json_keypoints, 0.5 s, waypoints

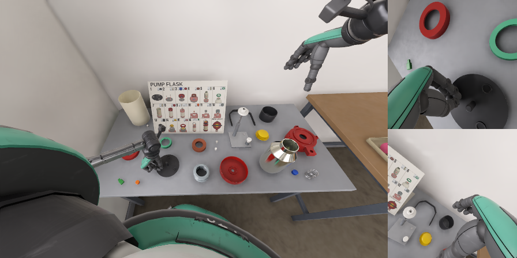R 559 -149 1124, 1 0 -100, 94 33 1, 96, tips 15 -12 123, 21 106 124, 4 106 125, -13 107 122, -28 104 102. L 278 277 725, -8 -43 -90, 15 -90 41, 0, tips 15 -43 124, 24 -50 125, 6 -50 125, -10 -43 56, -22 -42 51. Base. Head 19 48. Camera 106 26 1343, 57 22 -79, 32 -95 -2
{"right": {"points": [557.7, -148.9, 1244.2, 503.9, -168.6, 1123.8, 613.3, -129.9, 1124.6], "thumb": [15.1, -12.0, 123.1], "index": [21.1, 105.7, 124.2], "middle": [4.0, 106.3, 125.3], "ring": [-12.5, 106.8, 121.6], "little": [-28.2, 104.4, 102.2]}, "left": {"points": [287.6, 328.2, 833.3, 279.3, 267.8, 729.4, 276.2, 285.8, 721.2], "thumb": [15.3, -42.9, 123.8], "index": [24.1, -50.4, 125.2], "middle": [5.7, -49.7, 124.9], "ring": [-10.1, -42.7, 55.7], "little": [-22.0, -41.7, 50.8]}, "base": [0.0, 0.0, 0.000], "head": [0.330, 0.839]}

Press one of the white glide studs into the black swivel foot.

{"right": {"points": [557.6, -148.9, 1244.3, 503.9, -168.5, 1123.9, 613.3, -129.9, 1124.7], "thumb": [14.9, -11.9, 123.1], "index": [21.1, 105.6, 124.2], "middle": [3.9, 106.2, 125.3], "ring": [-12.6, 106.7, 121.6], "little": [-28.2, 104.3, 102.2]}, "left": {"points": [286.6, 328.9, 851.0, 278.3, 268.5, 747.1, 275.3, 286.5, 738.8], "thumb": [16.2, -51.1, 121.0], "index": [22.7, -46.1, 123.6], "middle": [6.3, -46.3, 123.5], "ring": [-10.3, -43.0, 55.4], "little": [-21.4, -41.3, 51.5]}, "base": [0.0, 0.1, 0.000]}
